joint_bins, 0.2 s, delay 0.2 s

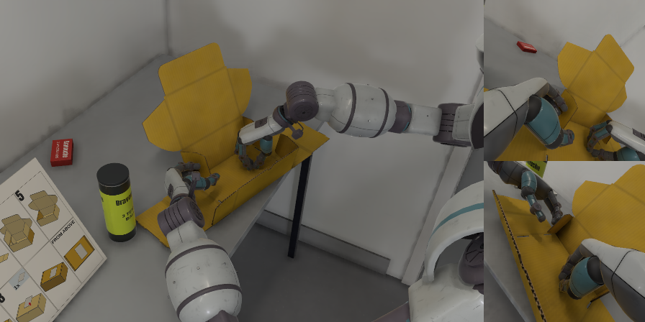R joints 41 50 -25 111 45 -65 13, 678 -298 822, 0 0 -100, 94 34 0, 0, tips 21 50 152, 30 67 154, 6 69 154. L joints 56 22 -45 90 70 -35 49, 748 -138 876, -17 -93 -34, -98 13 13, 45, tips 22 -25 153, 30 -91 155, 6 -91 154. Torso joints 472. Base. Camera 205 752 1810, 33 -69 -65, -88 -47 4

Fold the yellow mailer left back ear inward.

128 128 128 128 128 128 128 20 128 127 128 128 129 128 128 128 128 130 127 128 124 132 126 126 85 128 124 128 128 131 128 128 131 128 128 128 128 128
